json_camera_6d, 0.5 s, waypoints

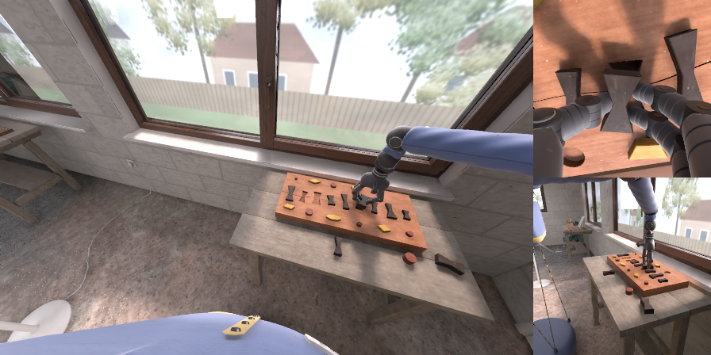R 485 112 890, 1 70 71, -85 -37 37, 17, tips 0 -21 176, 15 20 178, -15 18 178. Base. Camera 786, -1 -71 -71
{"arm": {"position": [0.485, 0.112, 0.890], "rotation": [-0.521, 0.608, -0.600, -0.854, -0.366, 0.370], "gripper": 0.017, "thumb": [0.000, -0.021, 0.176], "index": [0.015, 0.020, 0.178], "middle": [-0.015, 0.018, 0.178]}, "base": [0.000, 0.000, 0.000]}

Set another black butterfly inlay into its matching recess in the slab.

{"arm": {"position": [0.476, 0.097, 0.876], "rotation": [-0.426, 0.643, -0.636, -0.905, -0.297, 0.306], "gripper": 0.002, "thumb": [0.000, -0.008, 0.171], "index": [0.015, 0.010, 0.175], "middle": [-0.015, 0.007, 0.174]}, "base": [0.000, 0.000, 0.000]}
